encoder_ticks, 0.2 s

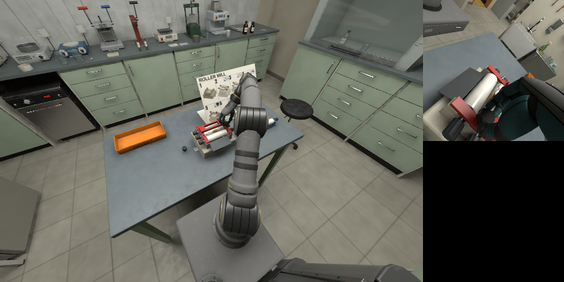R joints 38 42 -1 60 29 101 -129, 448 -216 142, 1 -1 -100, 0 100 -1, 20, tips 13 22 105, 18 56 105, 3 54 105. Torso joints 513. Base. Head -29 50. Camera 7 120 642, 56 -32 -76, -49 -87 0
2485,2531,2041,2731,2376,3194,575,20,13,22,105,18,56,105,3,54,105,513,0,0,2048,1715,2614

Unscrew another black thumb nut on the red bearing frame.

2488,2541,2045,2718,2374,3205,576,22,13,21,105,18,57,105,3,56,105,513,0,0,2048,1716,2614
